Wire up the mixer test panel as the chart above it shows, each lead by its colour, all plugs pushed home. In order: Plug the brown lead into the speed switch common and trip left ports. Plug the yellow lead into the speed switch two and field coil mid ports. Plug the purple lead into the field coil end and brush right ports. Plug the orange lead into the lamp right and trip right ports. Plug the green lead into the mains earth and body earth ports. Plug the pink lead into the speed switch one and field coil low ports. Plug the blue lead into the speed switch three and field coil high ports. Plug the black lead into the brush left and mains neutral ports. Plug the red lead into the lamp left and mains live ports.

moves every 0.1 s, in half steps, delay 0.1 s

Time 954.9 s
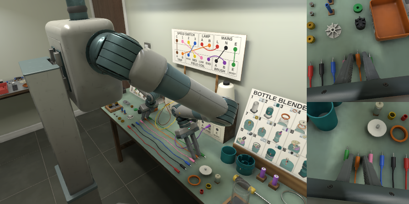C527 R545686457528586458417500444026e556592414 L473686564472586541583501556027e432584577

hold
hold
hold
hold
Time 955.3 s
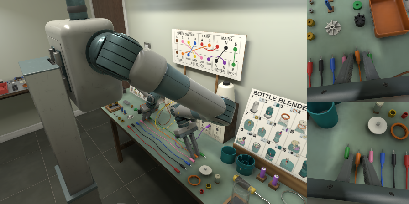C527 R545686458528586458417500444026e555592415 L474687563472586542583500556027e433584576

hold
R497498500501500501473 L499498499500500500473
hold
hold
hold
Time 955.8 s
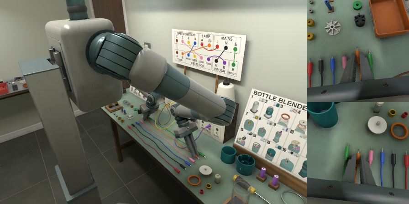C527 R544686458528587458417500444011e555592415 L474687563472587541583500556011e433584576

R499496499 L499494499
R499490499 L500488497
R497476500500496500500 L499476496501502499500
R499458501501490499500 L502460493500510497500
R497440503501480499500 L502444493500522494500
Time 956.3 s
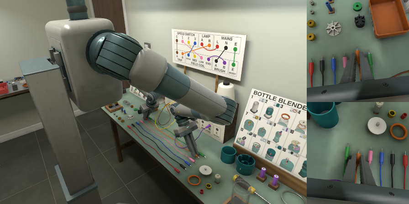C527 R544684459528587459418500443011e556591415 L474684563473587542584500555011e433584577

R494428505504468499500 L503430492499534493500e481456529
R494420508504460499500e539436510 L505424490497542491500e476448533
R493418513507458499500e541426517 L509420492497544491500e475446535
R495418521506456500500 L514420492497546491500e475448532
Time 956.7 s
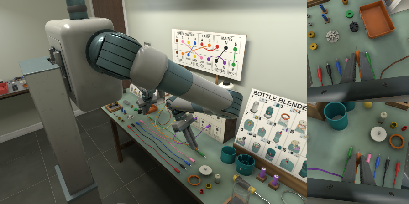C527 R544672460537587468430503428011e561584414 L475673561486588545593496537011e429577581

R495424532506456500500 L521422494499546490500e476446530
R496430542504456499500 L528426495499548490500
R497438552506456497500 L537430495499546490500
R498446562506456497500 L547436497499546490500
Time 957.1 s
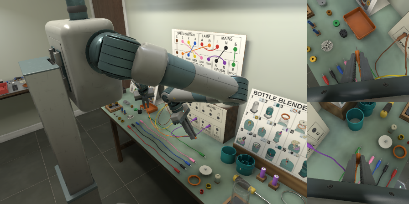C527 R543659466544588482452506413011e566573418 L479659561504589546599491509011e424568587

R498456571507456499500 L557442499499546490500
R499464575506456500500 L564452501498548489500e488452517
R499470578506456500500 L568462502498548489500
R500474579507454499500 L574474502498548489500
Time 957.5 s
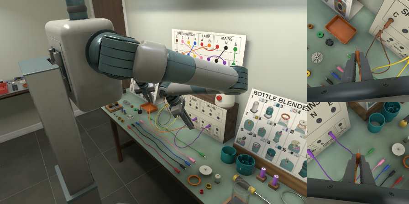C527 R543652479547588497477510403011e568565423 L489650561522589541597485481011e421560590

R500474579507454499500 L576490502498548489500
R502476578507454499500 L575506504498548489500
R503476579508456500500 L569524503498548489500e499492501
R506480579508456500500 L564540503498546489500e499498501
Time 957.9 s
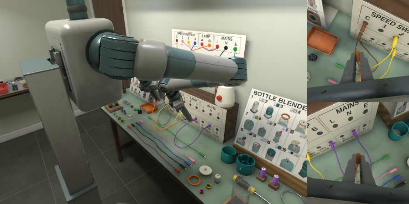C527 R543648493546588514504513401011e568559428 L502649562538587531587478455011e419555592

R512486580508456500500 L557550502498546489500e503506497
R516492578507454499500 L551558502498548489500e504512496
R523500574507454499500e507488490 L545560501498548489500
R525506567507456499500e508496485 L540558501499542490500
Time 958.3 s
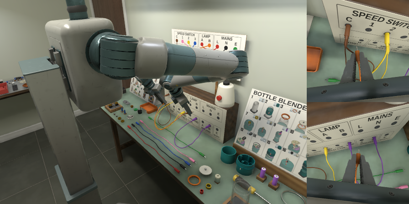C527 R545646507541587529530517406011e569553430 L513658563551585517569473433011e419555592

R529512555508458500500 L533550500499532493500
R526512539508464500500 L526540498499520496500
R519510523506476500500 L518528499
R511506512503488500500 L511514498
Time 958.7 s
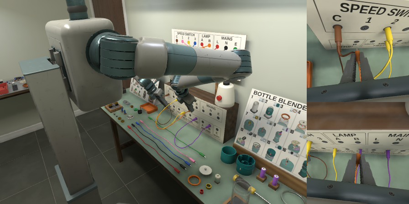C527 R550648517532585541552520417011e571552427 L518667563556582507554469422011e421558591

R504502504
hold
L499500499
hold
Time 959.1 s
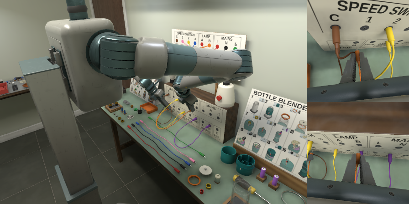C527 R551649519531585543555521419011e571552427 L519668564556582506554469421011e422559590

hold
hold
hold
R499498496 L499498496
hold
hold
L499498496
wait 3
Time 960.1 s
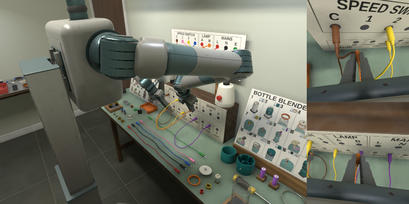C527 R551649518531585543555521419011e571552427 L519669563556582506554469421011e423560590

R501498499 L503496500
R504498502 L506496503
R510496505 L510498505
R511496506 L510498505
R511496506 L511498506
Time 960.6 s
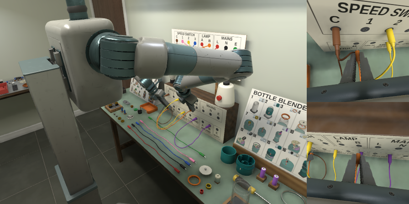C527 R552648519531585543555521419011e571552427 L520669564556582506554469421011e423559590

R510498505 L511498506
R510498505 L511498506
R511498506 L511496503
R511498506 L511496503
